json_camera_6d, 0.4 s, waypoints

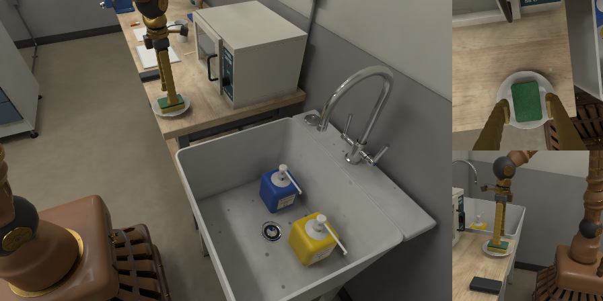R -215 -219 1007, 1 69 73, 40 66 -63, 76. Camera 1531, -1 -69 -72
{"arm": {"position": [-0.215, -0.219, 1.007], "rotation": [0.918, -0.294, 0.267, 0.397, 0.664, -0.634], "gripper": 0.076}}

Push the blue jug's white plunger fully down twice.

{"arm": {"position": [-0.208, -0.230, 0.990], "rotation": [0.918, -0.293, 0.268, 0.397, 0.663, -0.635], "gripper": 0.076}}
